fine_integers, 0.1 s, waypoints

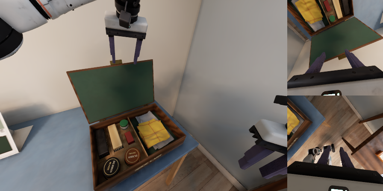R 296 -312 183, 0 0 -100, -34 -94 0, 40. L 596 132 407, 40 24 -88, -31 94 12, 83. Base. Head 5 35. Camera 158 8 525, 82 7 -57, 9 -100 0
29604,-31185,18327,-30920,5448,34,3978,59575,13190,40724,-3858,26485,2608,8341,0,0,0,880,6122

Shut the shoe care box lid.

29626,-31125,18262,-30920,5449,41,3978,61432,17169,43524,-6931,25158,2183,8341,-1,-2,-1,859,6120
